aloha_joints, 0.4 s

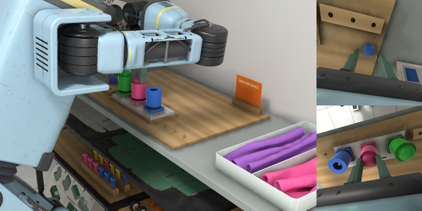R joints 114 14 -84 114 -92 96 -81, 379 2 116, 0 0 -100, 0 100 0, 32. L joints 124 58 -106 122 87 -79 63, 429 262 57, 0 0 -100, 1 100 0, 47. Torso joints 382. Base. Camera -385 -1217 612, 52 76 -38, 82 -57 0
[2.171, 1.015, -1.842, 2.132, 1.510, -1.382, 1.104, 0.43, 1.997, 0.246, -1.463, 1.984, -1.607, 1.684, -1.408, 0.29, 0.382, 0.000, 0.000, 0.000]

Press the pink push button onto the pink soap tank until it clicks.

[2.172, 1.015, -1.841, 2.133, 1.511, -1.382, 1.105, 0.43, 1.999, 0.247, -1.458, 1.984, -1.601, 1.686, -1.409, 0.22, 0.382, 0.000, 0.000, 0.000]
